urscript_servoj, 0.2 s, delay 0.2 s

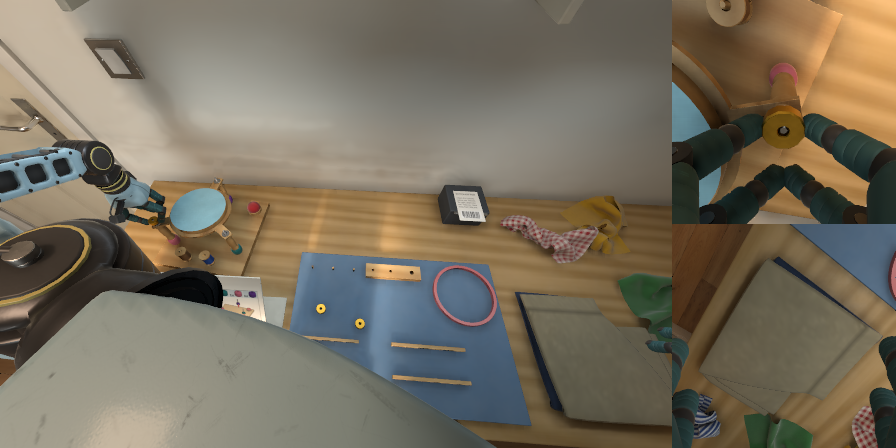R joints 86 94 -88 113 90 -88 -41, 377 -439 283, 0 0 -100, 50 87 0, 112, tips 19 -66 131, 19 66 131, -19 66 131, -19 -66 131. L joints 81 113 -112 88 94 -55 -78, 221 658 142, 6 6 -100, -63 78 0, 20, tips 19 17 131, 19 -19 130, -19 -5 130, -19 6 130. Torso joints 803. Base. Head 29 57. Camera 112 35 710, 47 26 -84, 48 -88 0
servoj([1.5065, 1.6420, -1.5346, 1.9698, 1.5658, -1.5378, -0.7228]) # right
rq_move(0) # right
set_thumb([0.019, -0.066, 0.131]) # right
set_index([0.019, 0.066, 0.131]) # right
set_middle([-0.019, 0.066, 0.131]) # right
set_ring([-0.019, -0.066, 0.131]) # right
servoj([1.4074, 1.9756, -1.9579, 1.5376, 1.6382, -0.9528, -1.3543]) # left
rq_move(210) # left
set_thumb([0.019, 0.017, 0.131]) # left
set_index([0.019, -0.019, 0.130]) # left
set_middle([-0.019, -0.005, 0.130]) # left
set_ring([-0.019, 0.006, 0.130]) # left
set_torso([0.803])
set_base([0.000, 0.000, 0.0000])
set_head([0.4999, 1.0005])

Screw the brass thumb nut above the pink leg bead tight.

servoj([1.5061, 1.6414, -1.5350, 1.9686, 1.5658, -1.5373, -0.7234]) # right
servoj([1.4055, 1.9755, -1.9555, 1.5423, 1.6399, -0.9524, -1.4199]) # left
rq_move(241) # left
set_index([0.019, -0.018, 0.130]) # left
set_middle([-0.019, -0.004, 0.130]) # left
set_ring([-0.019, 0.005, 0.130]) # left
set_head([0.4994, 0.9979])
